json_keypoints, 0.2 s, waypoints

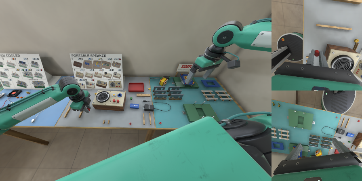R 355 -456 297, 0 0 -100, 0 100 0, 110. L 502 158 107, 0 0 -100, 91 -42 0, 17. Base. Head -20 49. Camera 127 -28 616, 62 -23 -75, -34 -94 0
{"right": {"points": [355.6, -455.8, 416.9, 355.4, -520.5, 296.8, 355.5, -390.5, 297.1]}, "left": {"points": [501.6, 157.2, 226.8, 518.8, 149.9, 106.9, 485.2, 165.3, 106.8]}, "base": [0.0, 0.0, 0.000], "head": [-0.351, 0.849]}

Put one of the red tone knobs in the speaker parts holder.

{"right": {"points": [355.7, -456.3, 416.6, 355.6, -521.2, 296.5, 355.6, -391.2, 296.7]}, "left": {"points": [500.8, 160.9, 172.1, 513.9, 155.9, 52.1, 488.3, 167.6, 52.1]}, "base": [0.1, 0.5, 0.000], "head": [-0.352, 0.849]}
